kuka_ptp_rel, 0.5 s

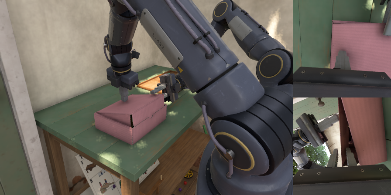R joints 29 54 9 104 61 70 -54, 441 -88 98, 8 100 -4, -23 -2 -97, 22. L joints -19 49 6 85 -22 43 -55, 534 -18 91, 13 -21 -97, -99 1 -14, 0. Torso joints 530. Base. Camera 37 538 427, 53 -74 -41, -82 -58 0

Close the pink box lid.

R: PTP_REL {A1 0.81, A2 -0.43, A3 -0.47, A4 -0.25, A5 -0.89, A6 1.07, A7 0.31}
R: GRIP(25.7)
L: GRIP(0.6)
